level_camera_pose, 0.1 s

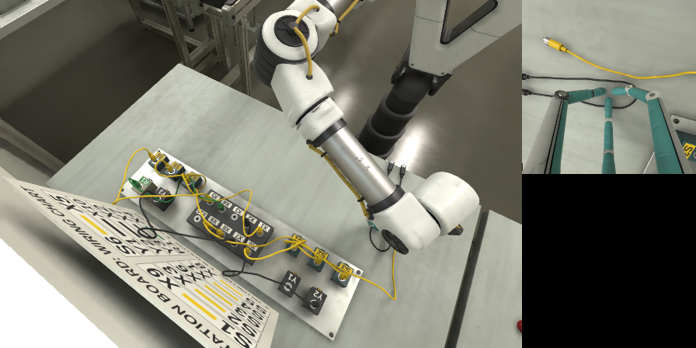R 315 675 177, 12 99 11, -75 16 -64, 13, tips 0 -13 200, 11 6 199, -11 5 199. Base. Camera 688, -2 89 46, 100 2 0
R579669294512599511425516436013t500500500i500500500m500500500 B500500500

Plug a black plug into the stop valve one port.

R575670287502600501424502435014t500499500i501501501m500502501
